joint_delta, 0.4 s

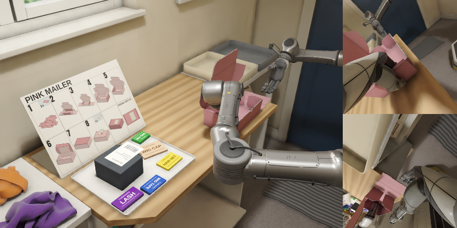R joints 48 79 -54 66 -35 84 -97, 619 -399 873, 9 100 0, 0 0 -100, 104, tips 9 -10 133, 25 113 135, 7 113 135, -11 113 131. L joints 76 45 -60 100 100 -65 -29, 634 23 822, 8 1 -100, 9 100 2, 3, tips 17 -40 134, 24 -60 135, 5 -59 134, -11 -59 130. Torso joints 509. Base. Camera 169 1100 1591, 48 -71 -52, -83 -56 0

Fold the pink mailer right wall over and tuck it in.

R521466488454487521486499t500500501i500500500m500500500r500501500 L494497495498496503498497t505461480i497521489m500510495r499504498 B500500500
